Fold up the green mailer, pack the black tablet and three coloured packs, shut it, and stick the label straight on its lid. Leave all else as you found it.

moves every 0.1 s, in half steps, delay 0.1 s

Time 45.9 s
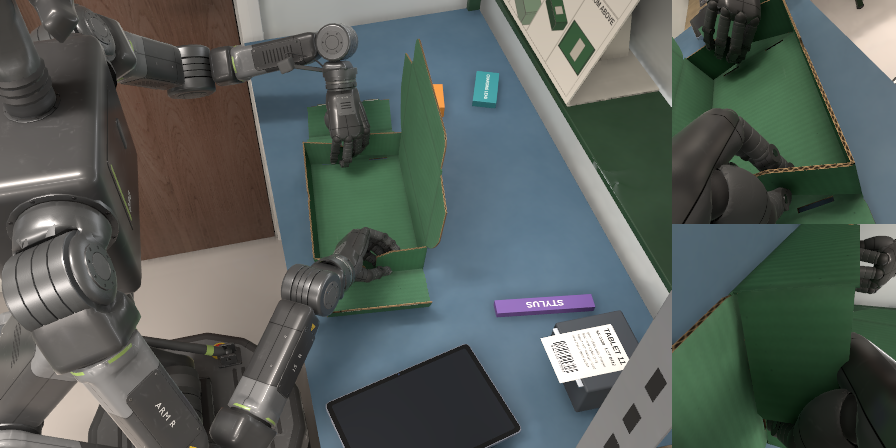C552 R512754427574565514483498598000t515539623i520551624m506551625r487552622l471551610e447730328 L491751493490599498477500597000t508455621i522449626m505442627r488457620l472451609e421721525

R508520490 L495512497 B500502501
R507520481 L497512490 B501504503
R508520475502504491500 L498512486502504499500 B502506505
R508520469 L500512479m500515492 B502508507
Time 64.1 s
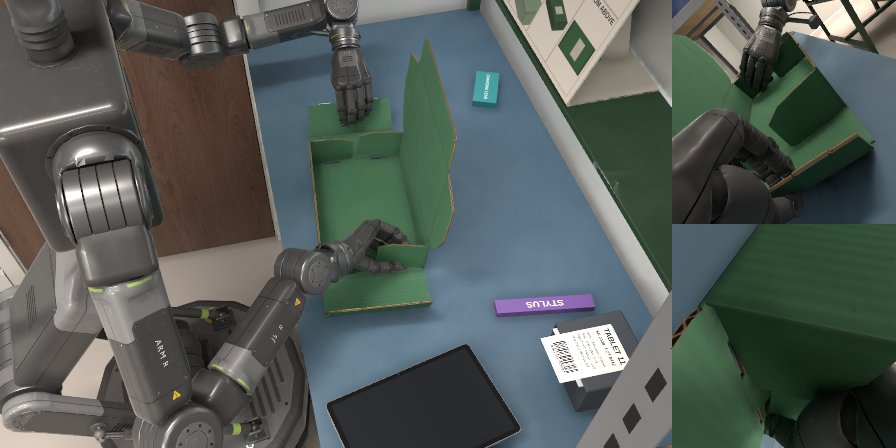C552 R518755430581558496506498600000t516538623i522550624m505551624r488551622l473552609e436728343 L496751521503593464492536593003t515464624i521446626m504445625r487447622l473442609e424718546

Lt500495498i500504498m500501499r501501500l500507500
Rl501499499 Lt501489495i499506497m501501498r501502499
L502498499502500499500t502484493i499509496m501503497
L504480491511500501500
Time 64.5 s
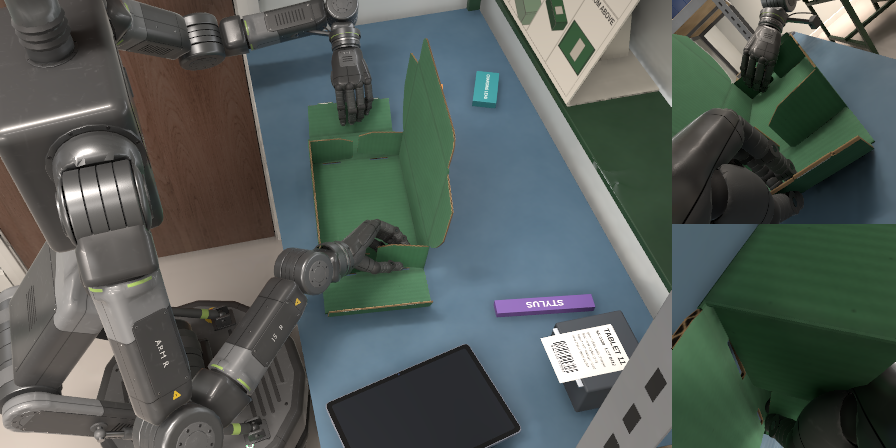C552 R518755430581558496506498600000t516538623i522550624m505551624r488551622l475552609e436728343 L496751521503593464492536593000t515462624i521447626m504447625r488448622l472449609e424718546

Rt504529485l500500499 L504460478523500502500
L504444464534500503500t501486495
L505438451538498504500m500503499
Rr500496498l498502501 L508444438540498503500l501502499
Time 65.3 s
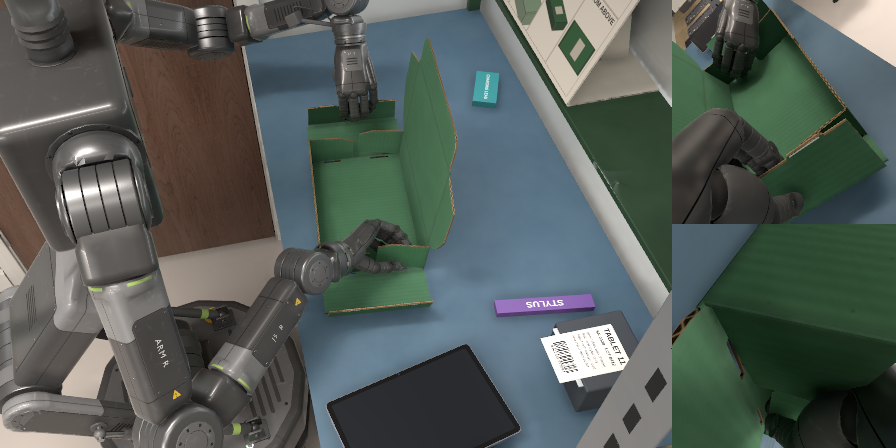C552 R518755430581559497506498600000t516538623i522550624m505551624r487551621l473554609e436728343 L497735506499600508492492599000t515464624i521450625m504449624r488448621l472447610e431713545

L511500418538500502500t502486496i499504499l502504499e555470466
L507508444525498501500t500494499i500501500r500501500l500502499e536474482
Lt499500500i500499500m500500499r500499500l499500500
Lt499500500i500498500m500499500r500498500l499499500
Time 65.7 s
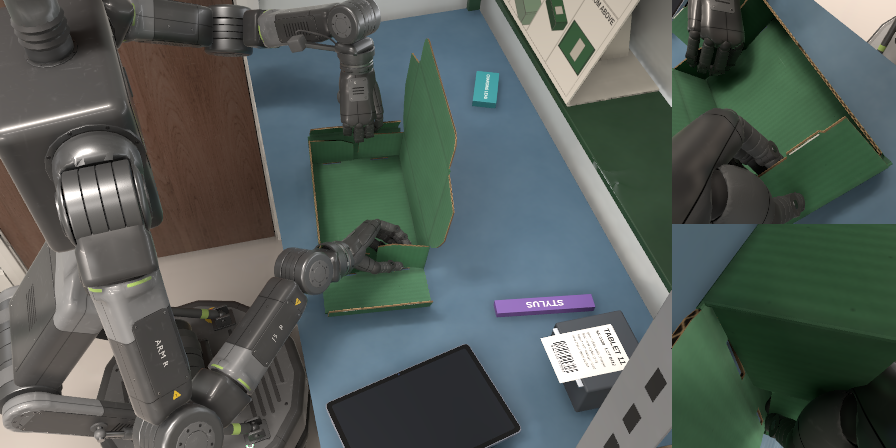C552 R518755430581558496506498600000t516538623i522550624m505551625r487551621l473554609e436728343 L498733492497594533493467594001t516465625i521450625m504448625r488449621l473446610e442707538

Lt500500499i500497500m500498500r500497500l500498500
Lt500499499i500497500m500497500r500497500
Lt500500499i500493500m500493500r500494500l500496499
Lt499505498i500487500m500488500r500489500l500484498
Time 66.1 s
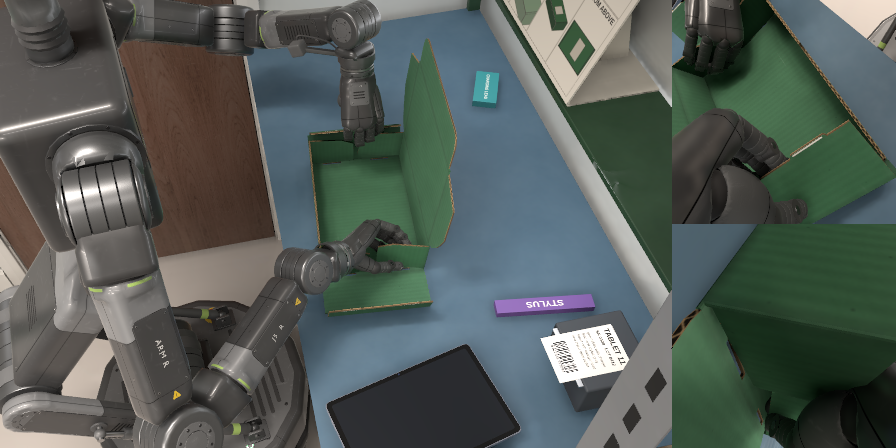C552 R518755430581558496506498600000t516538623i522550624m505551625r487551621l473554609e436728343 L498734492497594534492466594008t516470625i521448625m504446625r488446621l472443611e442707538

Rm500492496r501495498l500499500 Lt499507499i500487501m500488501l500486499
L502500499t499506499i500491501r500491500l501491499
Lt500503499l500498500
hold
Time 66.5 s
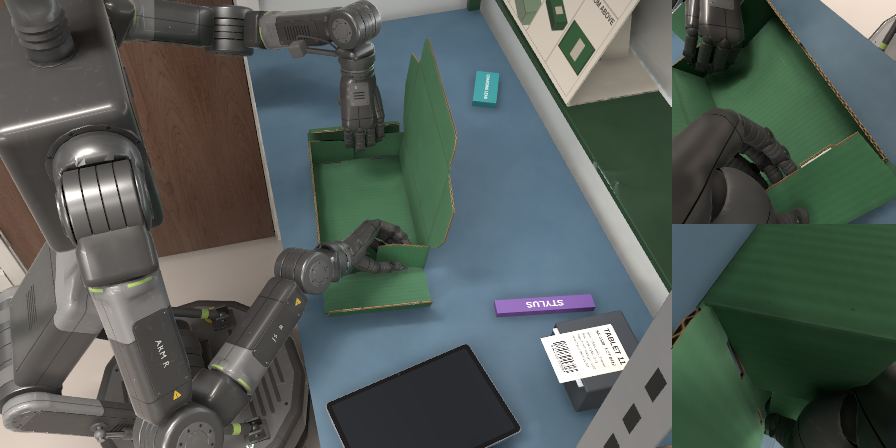C552 R518755430581558496506498600000t516538623i522550624m505551625r487551621l472553609e436728343 L499735492497594533492467594029t515478624i521434625m504433625r488435621l473429609e442708538

L501496502498500499500i500499500
L497478526485500498500t500498500l500501500
L495454555470500498500
L491446581460500499500t500497501
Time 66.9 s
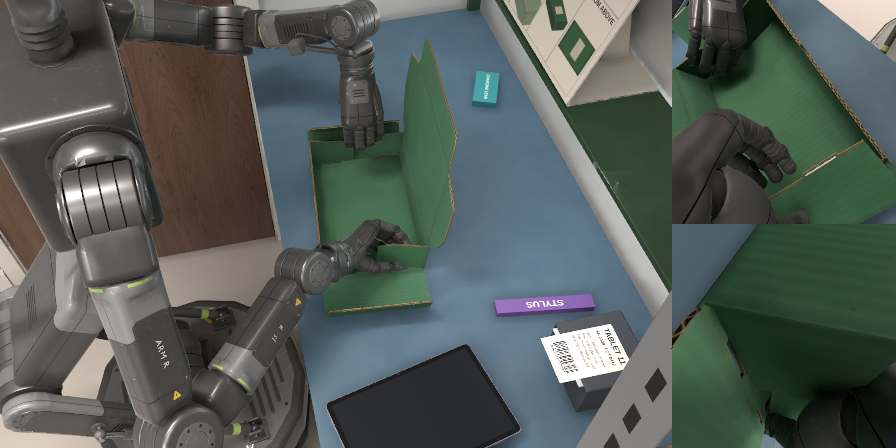C552 R518755430581559497506498600000t516538623i522550624m505551625r487551621l472553609e436728343 L498733493498596529492471595032t515479623i521432626m504432625r488432621l473429609e441708540

L491454588458500497500
L493472593458500497500t500498501
L496490599458500497500t500497500
L494514593458500499500
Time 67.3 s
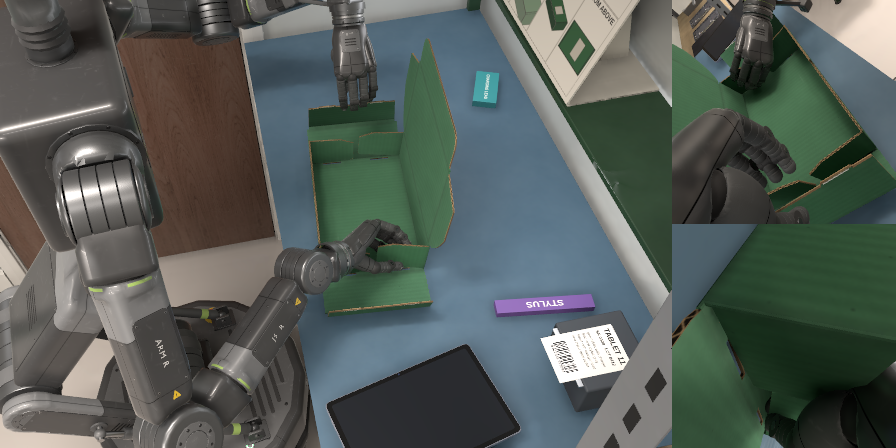C552 R518755430581558496506498600000t516538623i522550624m505551625r487551621l472553609e436728343 L496724509500600501491499600029t515476624i521432626m504432625r488432621l473430609e431707550

L495530580460500499500
L497524549475500499500
L501510518489500499500
L502500499
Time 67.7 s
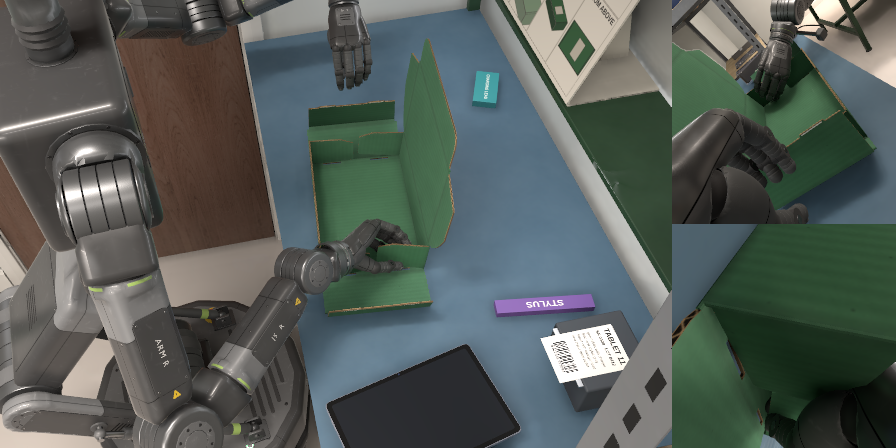C552 R518755430581558496506498600000t516538623i522550624m505551625r487551621l472553609e436728343 L495728525502597475491525596027t515474624i521432626m504432625r488432621l473430609e424709554

hold
hold
L502500499
L502504501
L502528506492500500500
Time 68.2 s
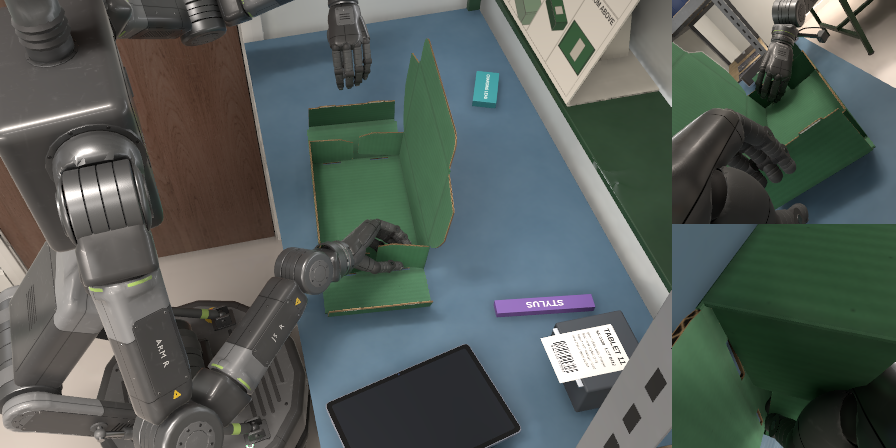C552 R518755430581558496506498600000t516538623i522550624m505551625r487551621l472553609e436728343 L495728525502597474492526596027t515474624i521432626m504432625r488432621l473430609e424709554

L503560510481500499500
Ri498482490m499492495r501494497 L503578503475500499500
L505576488472500497500
L507548467475500499500
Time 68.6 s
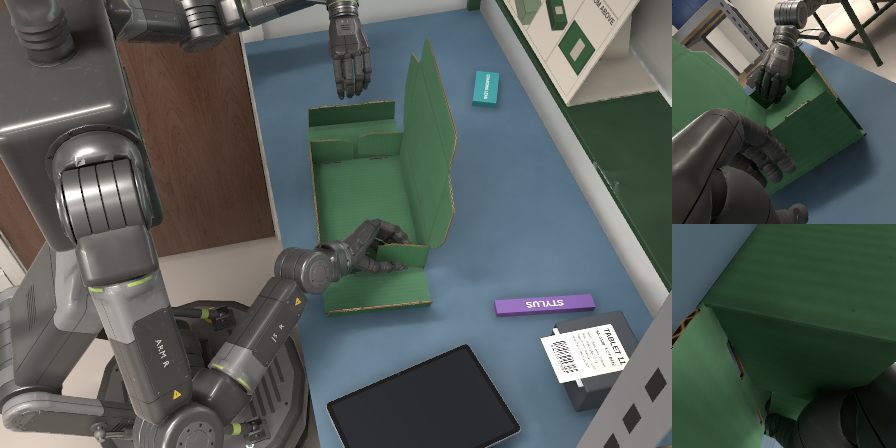C552 R518755430581559496506498600000t516538623i521550624m505551624r487551621l472553609e436728343 L495737526503593464492536593027t515474624i521432626m504432625r488432621l473430609e423713551

L508516452477500498500
Rt505529486i500483491m502493496 L507492450472500497500
L504482453466500497500
L504484455464500497500
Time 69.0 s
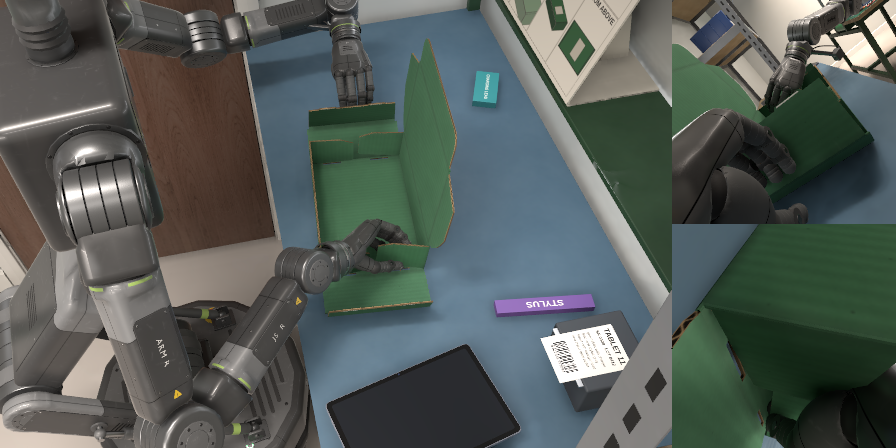C552 R518756430581559496506498600000t516538623i520550624m503551624r487551621l472553609e436728343 L497743518504585447493553584027t515474624i521432626m504433625r488432621l473430609e424718545

L504490453464500497500
L505496451464500497500
L508500452464500497500
L512502447
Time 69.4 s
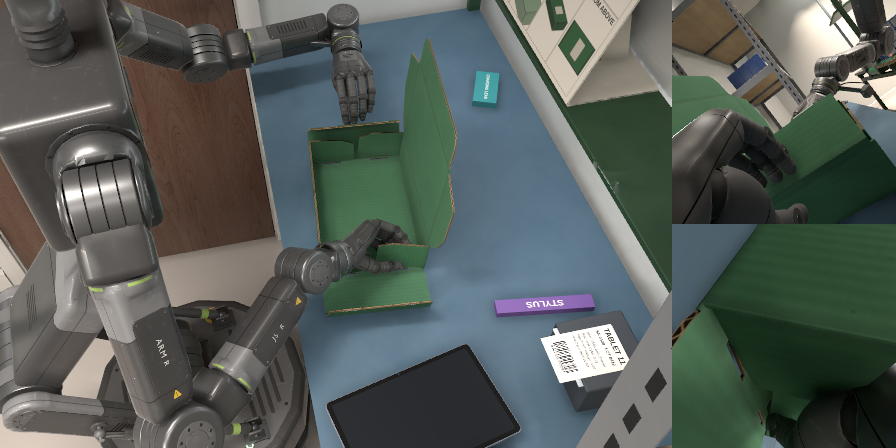C552 R518756430581559496506498600000t516538623i519550624m505551624r487551621l472553609e436728343 L497740508506568427494573568026t515474624i521433625m504433625r488432621l473430609e425722539

Rm500492495 L516502446
L516502458515500502500
L513504478530500502500
L510502491536500503500m499500500
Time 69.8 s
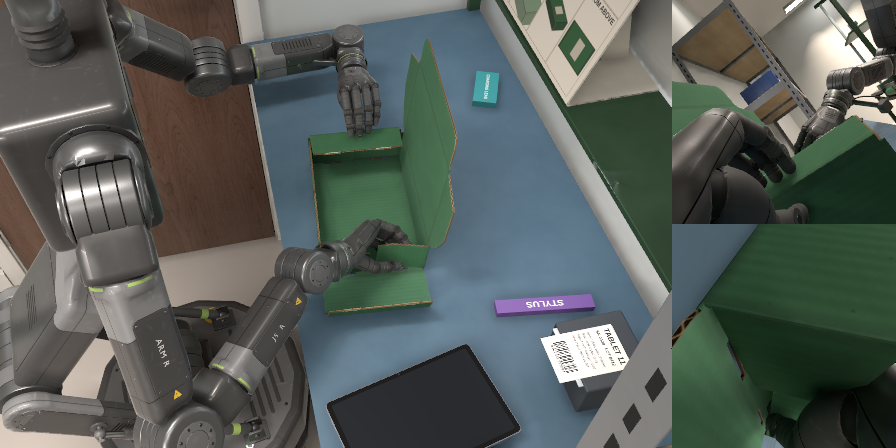C552 R518756430581559496506498600000t516538623i519550624m505551624r487551621l472553609e436728343 L500740499506564423494577563027t515474624i521432626m504432626r488432621l473430609e427725533

L510504491536500503500
L510506491538500502500
L512508490538500502500e507484519
L512512492536500504500
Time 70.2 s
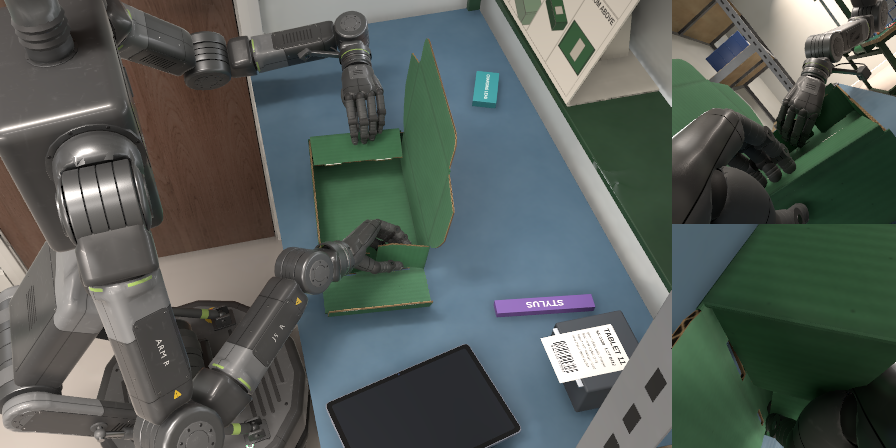C552 R518756430581559496506498600000t516538623i519550624m505551624r487551621l472553609e436728343 L501741497505581442494558581027t515474624i521432626m503431626r488432621l473430609e427723536

L512514492536500504500t499500500m501501499
L512516492538500502500
L511520493538500502500
L511524493538500502500m500501500
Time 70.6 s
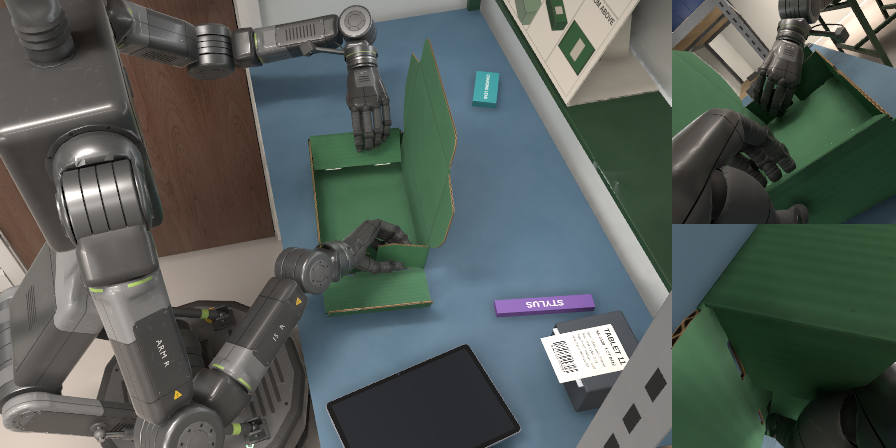C552 R518756430581559496506498600000t516538623i519550624m505551624r487551621l472553609e436728343 L503744496503594465493535593028t515475624i521431626m504432625r488432621l473430609e430719539

L511526495536500503500i500502499
L511526501536500503500
L510526508536498503500t500498500m500500501r500502500l500502500
L508524512525498501500t500495500i500499500m500499500r500504500l500505500
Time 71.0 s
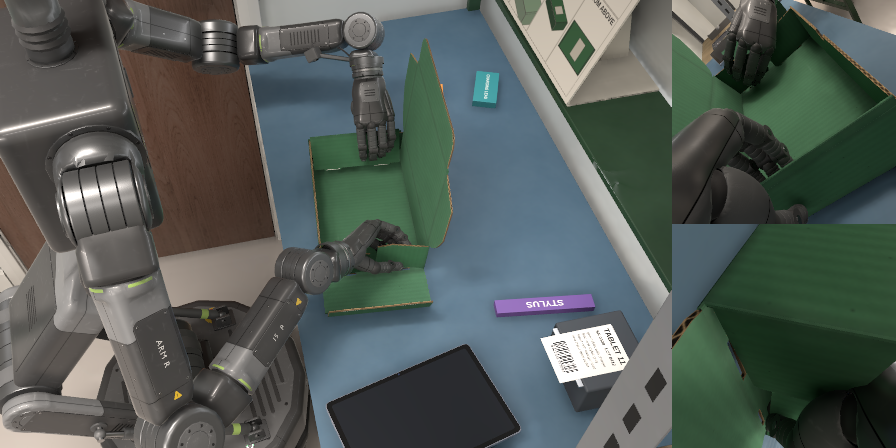C552 R518756430581559496506498600000t516538623i519550624m505551624r487551621l472553609e437728343 L505749496501599490492510599028t515475624i521431625m504431625r488432621l473430609e434717538

L505522517r499500500
L503516518502500501500t500495500i500499500r500499500l500505500
Lt500496500m499500500l500505500
Lt500496500i499500500m499500500l499500500
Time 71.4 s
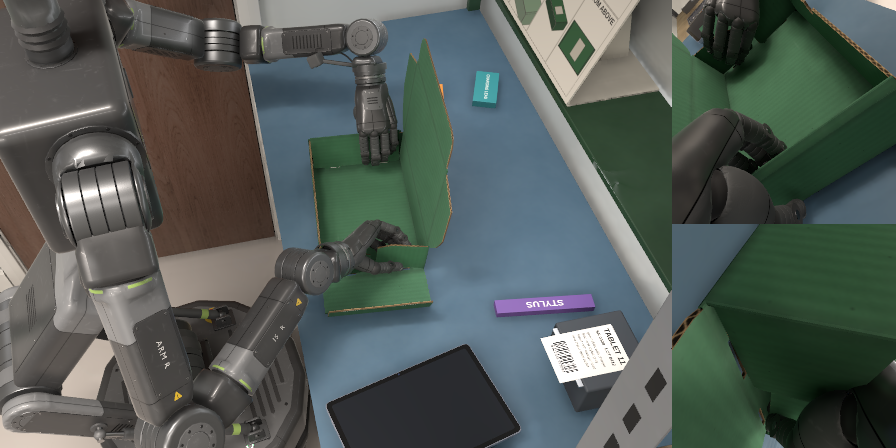C552 R518756430580559496506498600000t516538623i519550624m505551624r487551621l472553609e437728343 L506752498501600500492500600026t515470624i521428625m504429625r487430622l473434609e435715538

Lt500496500m500500501r500501500l500499500
Lt500496500m501500500
Lt500496500i501500500r500501500l500501500
Lt500496500r500501500
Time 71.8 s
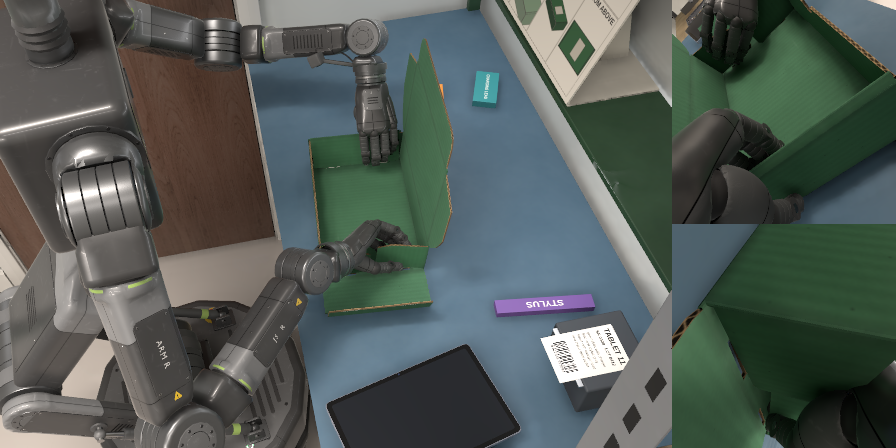C552 R518756430580559496506498600000t516538623i519550624m505551624r487551621l472553609e437728343 L506752498501600500493500600022t515465624i521427625m504427626r488429622l473433609e435715538

Lt500499500m500501500r500501500l500498500
Lt501489496i499508499m500504499r500503499
Lt503476489i499515497m500509498r500505499
Lt505467481i499521494m500512496r500506498
Lt504470483r500506499l500501500
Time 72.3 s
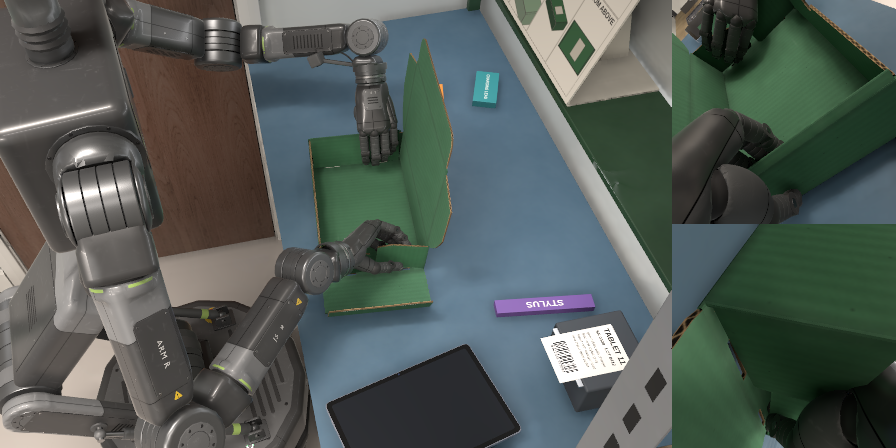C552 R518756430580559496506498600000t516538623i519550624m505551624r487551621l472553609e437728343 L506753498501600501492499600016t515460623i521428625m504428625r488429621l473431609e435715538

Lt504472485i499518495m500510497r500506499l500502500
Lt504476487
Lr501506499
hold
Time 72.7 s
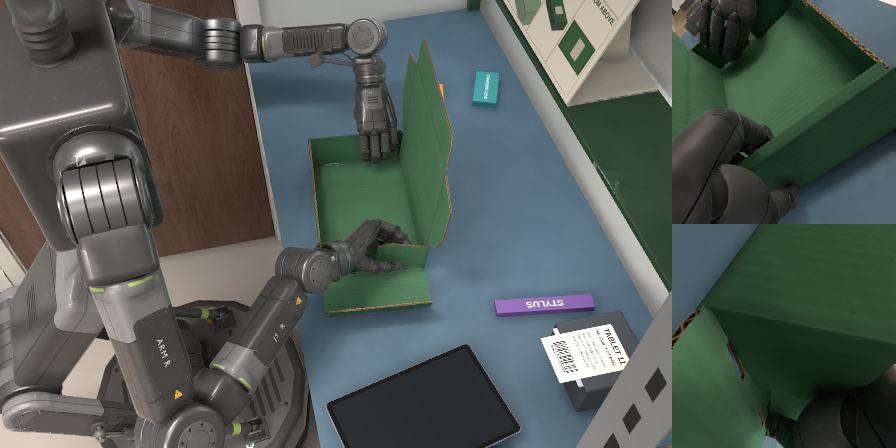C552 R518756430580559496506498600000t516538623i519550624m505551624r487551621l472553609e437728343 L506753500500600501492499600007t515455621i521433625m504432624r487432621l473432609e435715539

Rt503523490i500485493m500494497r501496499
Rt501509497i500494498m500498499r501498499
Rt500499500i500501500m500501500r500501500
Rt500499500m500501500l500502500
Rt500499500i500502500m500502500r500502500l500503500
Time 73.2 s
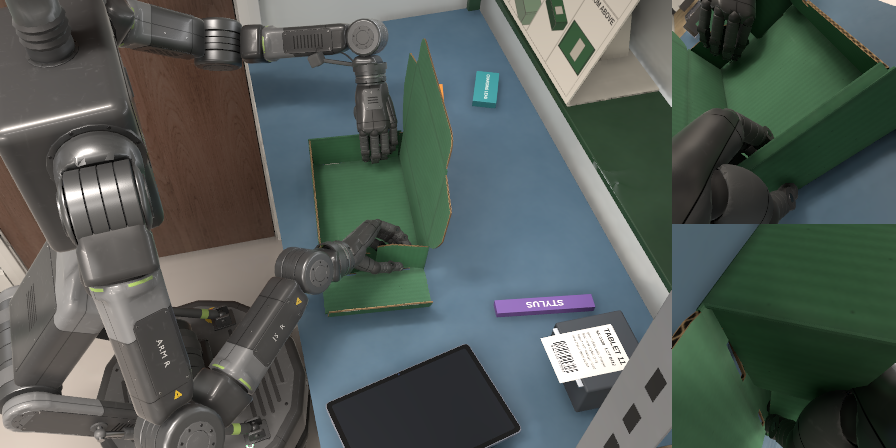C552 R518756430580559496506498600000t516537623i520551625m505552624r487551621l472553609e436728343 L506753499500600501492499600007t515455621i520433625m504433624r488433621l473433609e435715539

Rt500499500i499502500m500502500r500502500l500503500
Rt500496500i499507500m500506500r500506500l500506500
Rt500489501i500513501m500512501r500510500l500511500
Rt500488501i501511501l500510500
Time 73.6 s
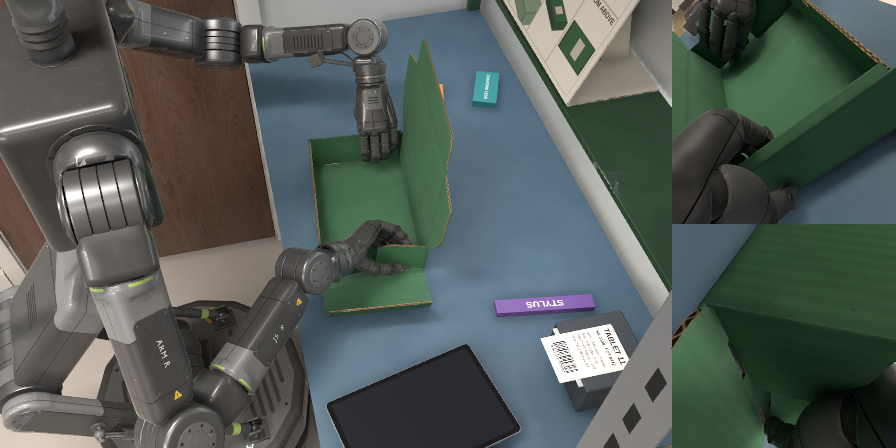C552 R518756430580560496506498600005t516534623i519554624m505555624r487555621l473557609e437728343 L506753499500600501492499600006t515455621i520434625m504433624r488433621l473433609e435715538

Rt500490501i502507501m499507501r500509500l500508500
Rt499494500i501503500
Ri501503500 Lt505477488i500515495r500506498l500499500
R503506497i501504500
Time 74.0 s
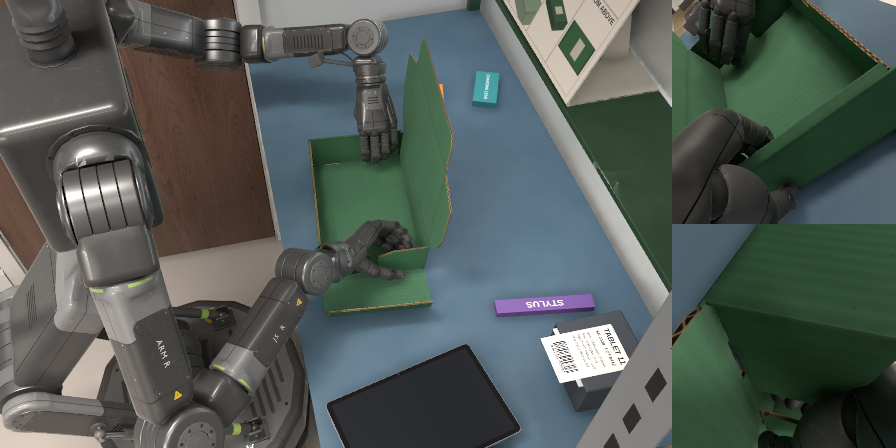C552 R518756430581559496506498600028t515522624i520564625m504566625r487566621l473568609e436728343 L506753499500600501492499600006t515455621i520434625m504433624r488433621l473433609e435715538

R503472497t500505500i501500500m500499500r500496500l500496500
R503430497t501514498i500495499m500497499r500493500l500494500
R505398503504502507500t502523495i500490498m500495498r500501500l500501500 Lt504476488i499517494m500508497l500502500
R499396511505502519500t502525492i499488497m500495498
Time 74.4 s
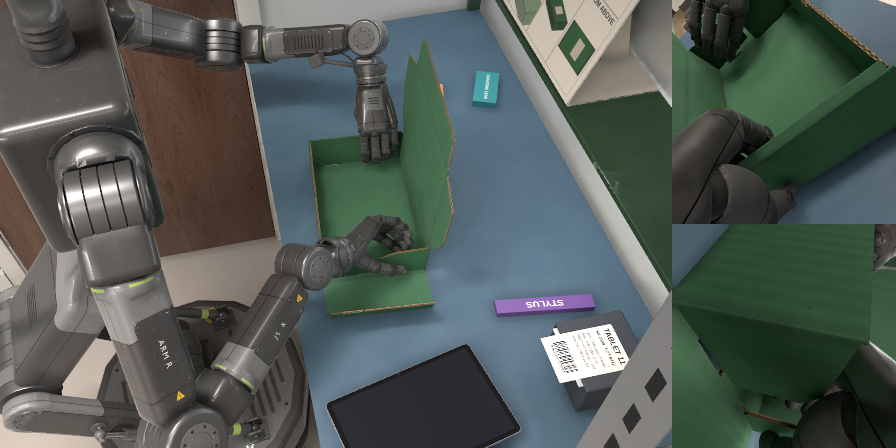C552 R518750429581559496506498600023t515526624i521564625m504565625r487563621l473565609e439727342 L506753499500600501492499600006t515454621i521434625m504433624r488434621l473432609e435715538

R483420538508502529500t499493502i500506501m500504501
R468446563510502535500
R458472580511502539500i501509502
R454486587511500539500
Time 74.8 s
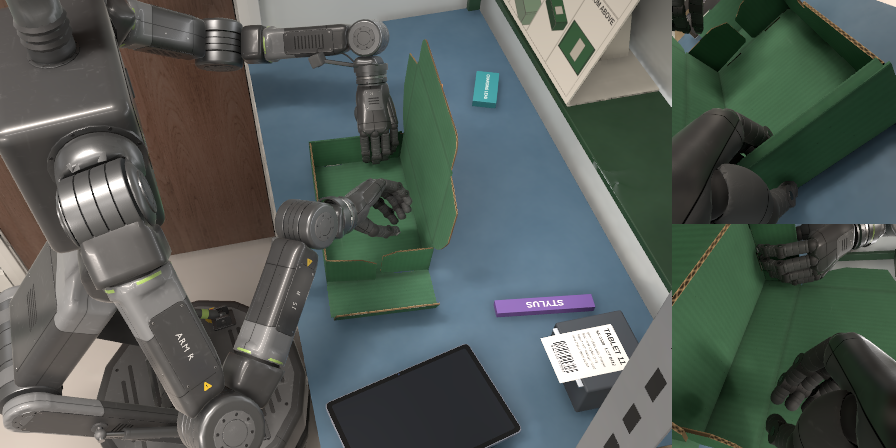C552 R515734436569573498508494599016t515533623i521563624m504565625r487567621l473569609e452726347 L506753499500600501492499600005t515453621i521434625m504433624r488434621l473434609e435715538

R452494588511500539500 Lt503478489i500518494m501509497l499501500
R452494588512502536500e521530600
R454494587512502536500e516526602
R455496587510502537500e511520599
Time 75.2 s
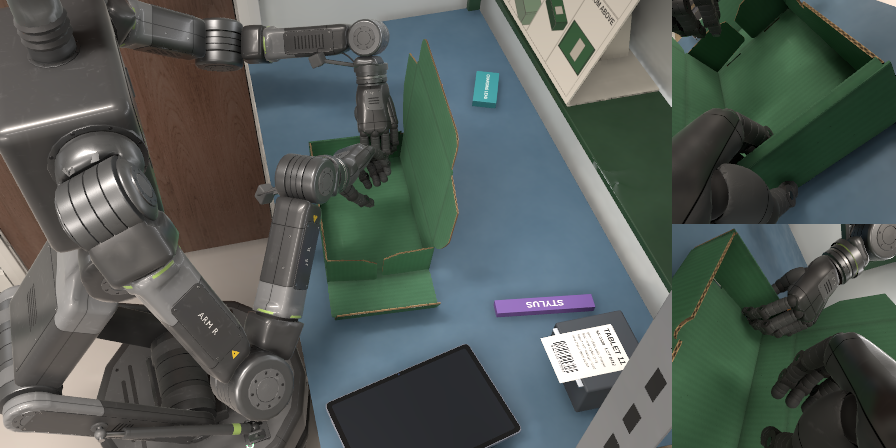C552 R505733454547588504511489599024t515527624i521566625m504567625r487567621l473569609e459732367 L507753499500600501492499600004t515453622i521434625m504434625r488434621l472434609e435715538

R455496587511502539500
R455496585513502538500
R453496586512502536500e516496566
R457498584512502536500e537480544
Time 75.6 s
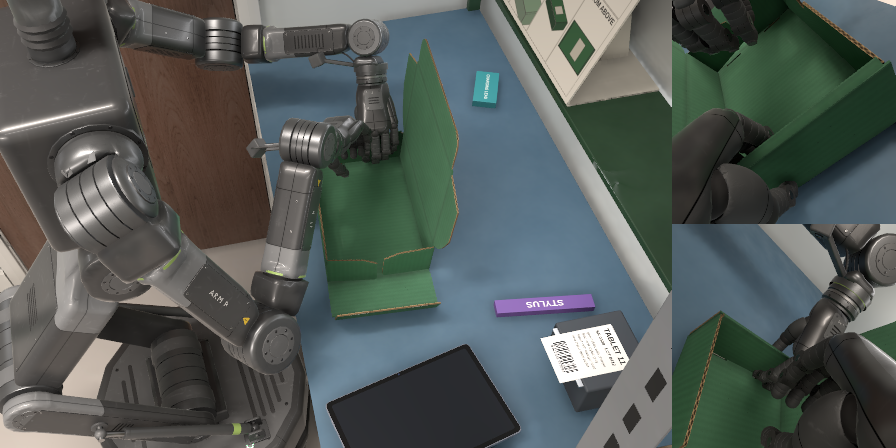C552 R494733472522597511516486598024t515527624i521566625m504567625r487567621l473569609e461735386 L507753499500600501492499600004t515453622i522434625m504434625r488434621l472434609e435715538

R463510577510502537500e540476524
R469524567510502537500e527482513
R480520541509500525500e514492505
hold
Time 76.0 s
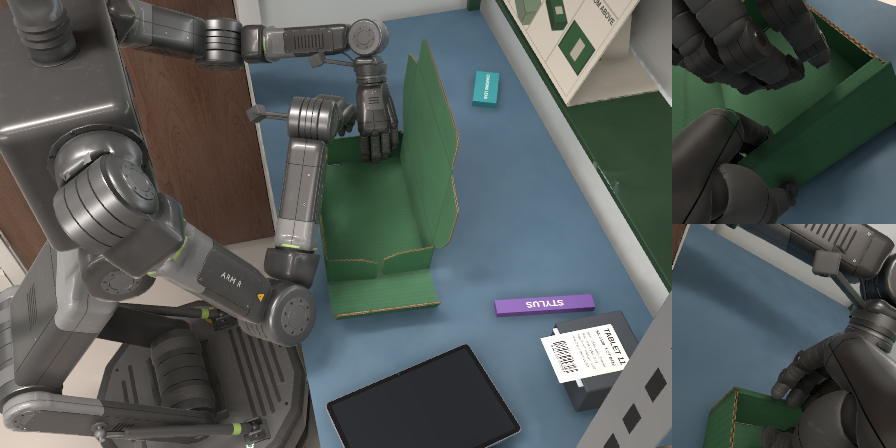C552 R486735488497599517522484596024t515527624i521566625m504567625r487567621l473569609e467732393 L507753499500600501492499600004t515453622i522434625m504434625r488434621l472434609e435715538

hold
Lt503479489i499518493m500509496r500506498
hold
R499504496 Lt502485493i499514495m500506497r500505499
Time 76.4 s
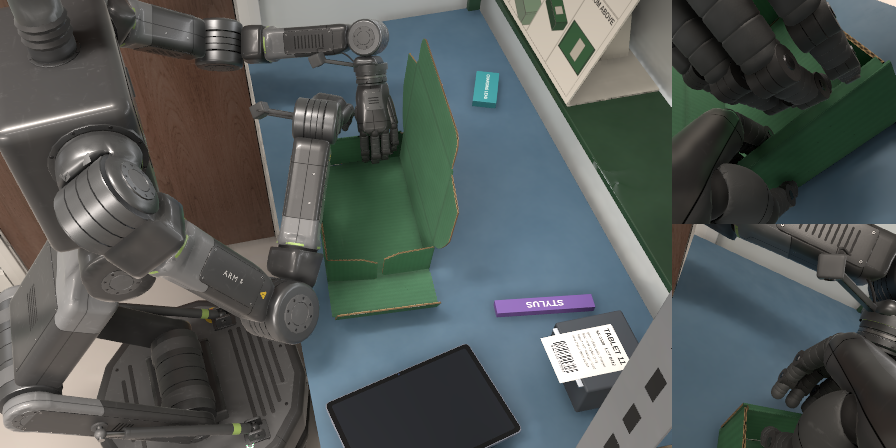C552 R484736491493598519522483596024t515527624i521566625m504567625r487567621l473569609e468731393 L506753499500600501492499600004t515453622i521434625m504434624r488435621l472434609e435715538

R497514490500496500500 Lt501492497i499510497m500504498r500503499
R498524486500494500500 Lt500496499i499507498m500502499l500499500
R500530485 Lt500497499i499505498
R499530490 Lt500498499i500504499m500501500r501502500
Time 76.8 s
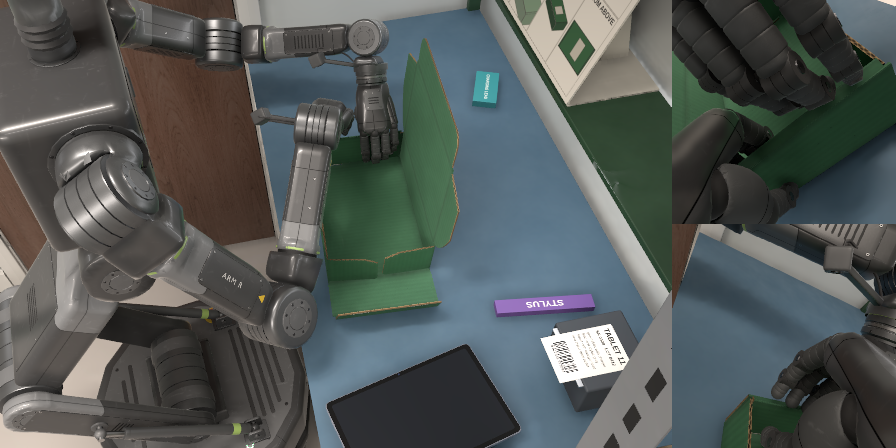C552 R484739489492598519520483597024t515527624i521566625m504567625r487567621l473569609e467732391 L506753499500600501492499600006t515455622i521434625m504434624r487435621l472434609e435715538

R499534490 Li500503499r500501500
R499540488 Lt501498500i500502500m501500500l500501500
R499540490i499497500m500503502 Li500501500
R500536492i499494500m500504503 Lt500499500m500499500
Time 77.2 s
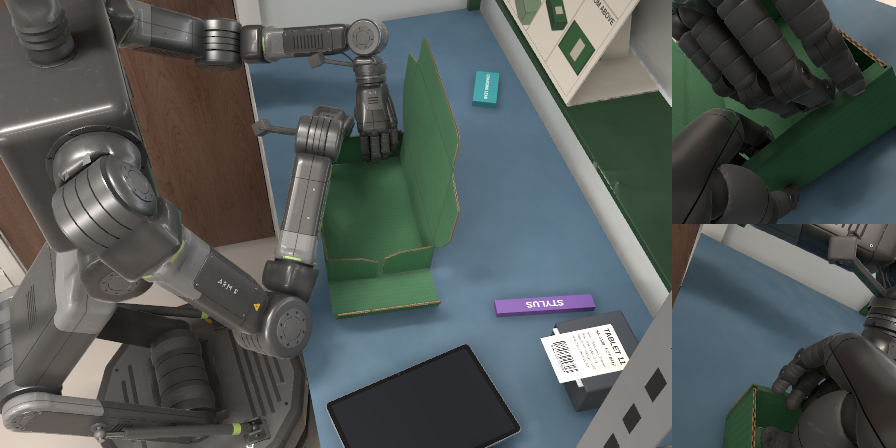C552 R484741488493597522519479596025t515527624i522571625m504563623r487567621l473569609e466733388 L506753499500600501492499600007t515457623i521435624m504434624r487435621l472434609e435715538

Ri498492500m500505503 Lt500500499i500499500m499500500r501500500l500499500
Ri498491500 Li500500499m499501500l499500500
Ri498490499m500506502 Li500501500m500503500l499500500
Ri499488499m500506502 Lt500499500i500501500l500501500
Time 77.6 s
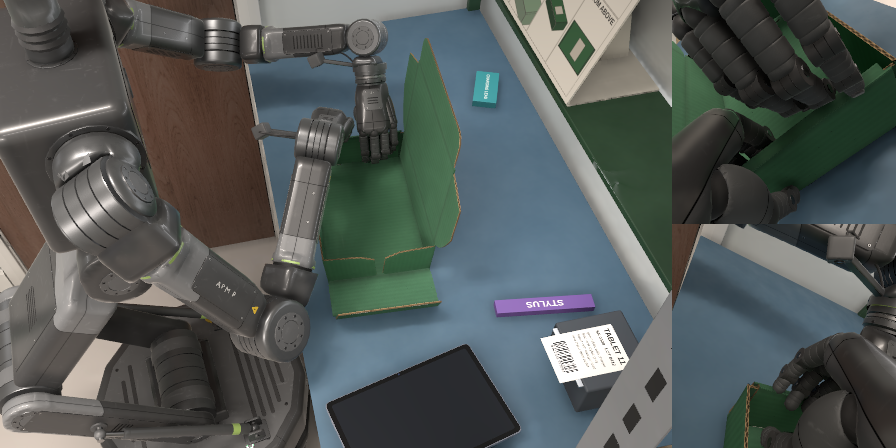C552 R484741488493597524519478596026t515527624i521572626m504564625r487567621l473569609e465733387 L506753499500600501492499600009t514458623i521434624m504434624r488435621l472434609e435715538

Ri499487498m500507502 Lr499500500l501500500
Ri499486498
R501534496i498485498m500508502 Lt501500500i500498500m500500499r500498500l500498500
R502522493 Lt501504500i500495500m500496500r500495500l500495500
R502506493i498483497m501509502 Lr500496500
R503496495m501509502 Li500498500m500497500r500499500
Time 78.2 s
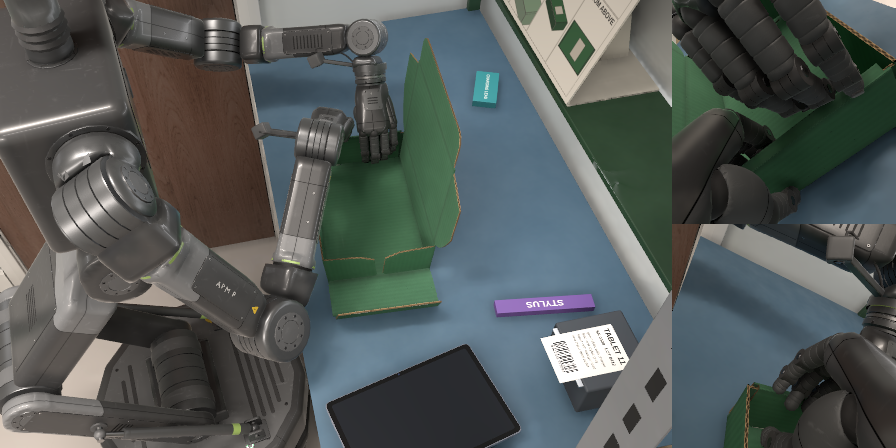C552 R484741488493597523519479596026t515527624i521572627m504564625r487567621l473569609e465733387 L506753499500600501492499600011t515459623i521432625m504433624r488433621l472432609e435715538

R502488499i499481495m500508502 Lt500501500i500501500r500502500
R501480498i499481495
R499478496i500486496 Lr500503500
R498480499i501506502m500496499 Lm500501500
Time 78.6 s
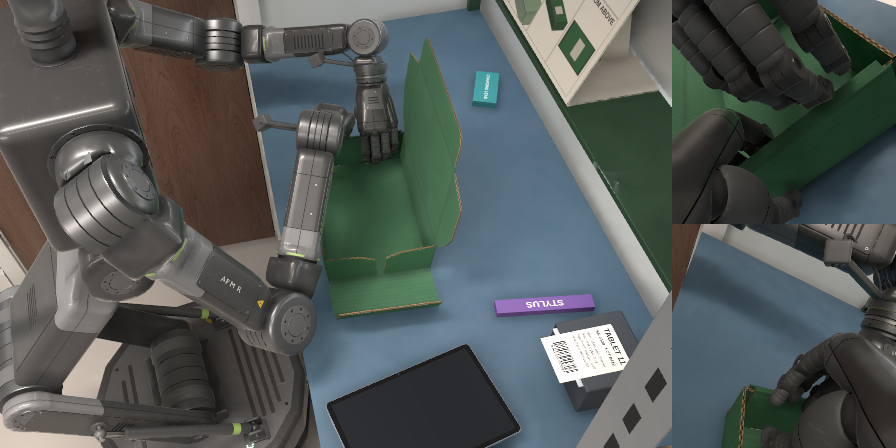C552 R485739487492598519519483597022t515527624i520556623m504572627r487567621l473569609e467732389 L506753499500600500492500600017t515462623i521430625m504430625r487432621l473429609e435715538

Ri501512503m500494498 Li500502500
Ri501511502 Lm500503500r500502500
Ri500506501m500497499 Lm500502500
hold
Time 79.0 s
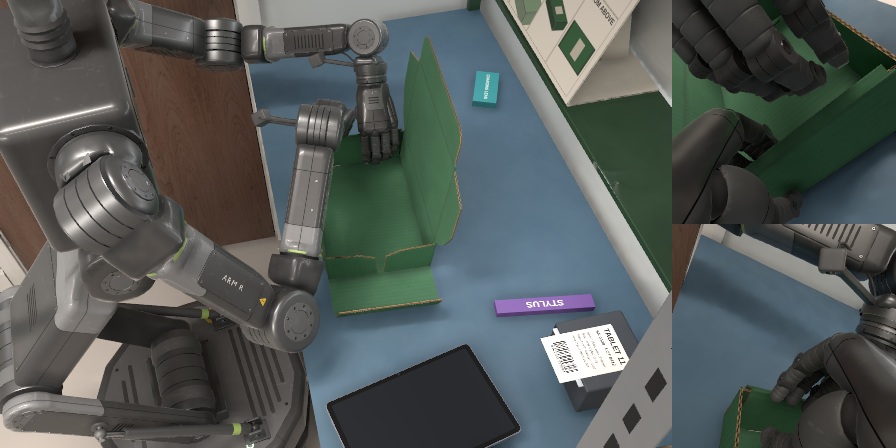C552 R485737487492598519519483597024t515527624i521564625m504568625r487567621l473569609e468731390 L507753499500600500492500600016t515462623i521431625m504431625r487433621l473429609e435715538

Lm500501500
hold
R498498501
Lr500501499
Li500500499m500502499
hold
Lr501501500
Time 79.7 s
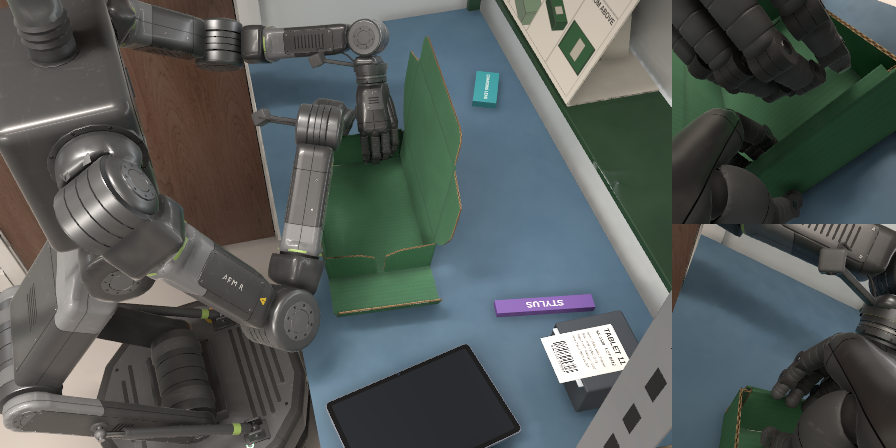C552 R485737487492598519519483597024t515527624i521566625m504566625r487567621l473569609e468731390 L507753499500600500492500600015t515462623i521432624m504432625r487434621l473429609e435715538

hold
R498498507 L499498498500498500500t500504501i500500502m500498501r500498501l500505500
R497498519 L499498498500494500500
R496498524e512490515 L500498500500492500500t500504501i500502501l500505500
R496498516 Li500501500l500503500
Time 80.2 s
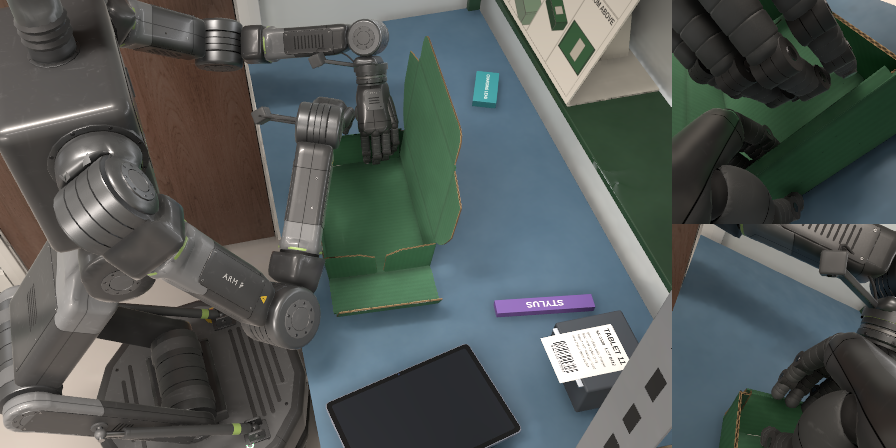C552 R485737489492598519520483597024t515527624i521566625m504566625r487567621l473569609e469731392 L507753499500600500490500600019t515465624i521431626m504431625r488432622l473433609e435716538

Lt501489496i500507498m500503499r500502500l500500499
Lt503475490i500513496m500507498r500503499l500499500
Lt504467484i500518494m500510497r500505499
Lt503474487i499516494r500504499
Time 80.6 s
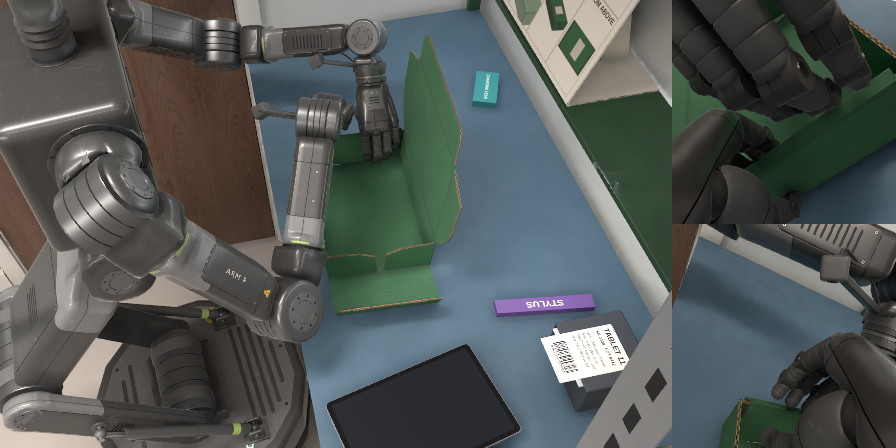C552 R484737491492598519519483597024t515527624i521566625m504566625r487567621l473569609e470730392 L507753499500600500488499599009t516459622i521435625m504434624r488434621l473435609e434716539

Lt503479489i499517494m500508497r500504499l500501500
Li499518494l500502500
hold
L497496497t503478489m501508497l500502500
hold
R499498498 L497496497
